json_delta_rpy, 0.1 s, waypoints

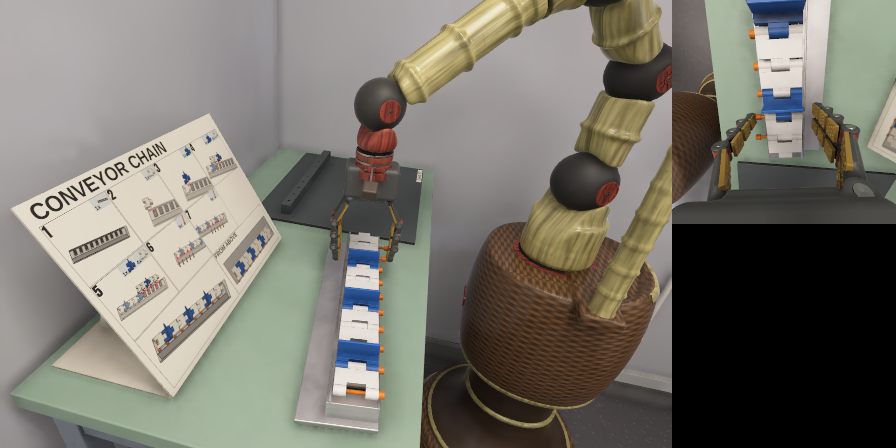R 435 292 61, -1 0 -100, 97 23 -1, 90. Camera 310 915 485, 24 -83 -51, -95 -32 6

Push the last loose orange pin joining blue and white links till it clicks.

{"arm": {"position": {"x": -5.6, "y": -2.0, "z": 4.0}, "rotation": {"roll": 0.1, "pitch": 0.1, "yaw": 0.0}, "grip": 0.42}}
